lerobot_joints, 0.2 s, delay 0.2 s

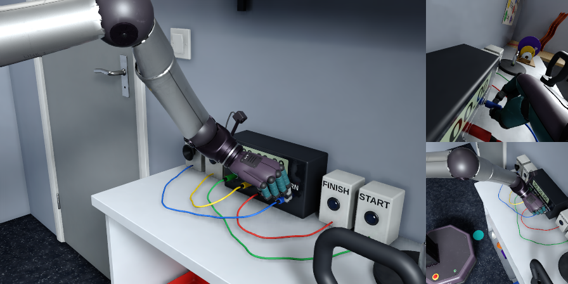R joints 29 80 36 75 53 -63 -22, 706 -198 50, 45 -18 -87, 16 -95 28, 1, tips 14 36 124, 16 57 125, 7 45 63, -10 43 56, -22 42 50. Torso joints 769. Camera 72 -801 469, 56 76 -32, 81 -59 0
{"j1.pos": 28.7, "j2.pos": 79.8, "j3.pos": 36.1, "j4.pos": 74.6, "j5.pos": 53.0, "j6.pos": -63.4, "j7.pos": -22.3, "grip.pos": 1, "thumb_x.pos": 13.9, "thumb_y.pos": 35.7, "thumb_z.pos": 123.8, "index_x.pos": 15.9, "index_y.pos": 57.5, "index_z.pos": 125.3, "middle_x.pos": 6.8, "middle_y.pos": 45.1, "middle_z.pos": 62.9, "ring_x.pos": -10.4, "ring_y.pos": 42.7, "ring_z.pos": 55.7, "little_x.pos": -22.0, "little_y.pos": 42.0, "little_z.pos": 50.5, "t1.pos": 769.1}

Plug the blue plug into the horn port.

{"j1.pos": 28.1, "j2.pos": 80.3, "j3.pos": 36.3, "j4.pos": 73.3, "j5.pos": 53.0, "j6.pos": -62.9, "j7.pos": -22.8, "grip.pos": 0, "thumb_x.pos": 19.9, "thumb_y.pos": 70.5, "thumb_z.pos": 106.8, "index_x.pos": 23.4, "index_y.pos": 23.0, "index_z.pos": 105.8, "middle_x.pos": 6.8, "middle_y.pos": 45.1, "middle_z.pos": 62.7, "ring_x.pos": -10.2, "ring_y.pos": 42.6, "ring_z.pos": 55.9, "little_x.pos": -21.3, "little_y.pos": 41.2, "little_z.pos": 51.2, "t1.pos": 769.1}
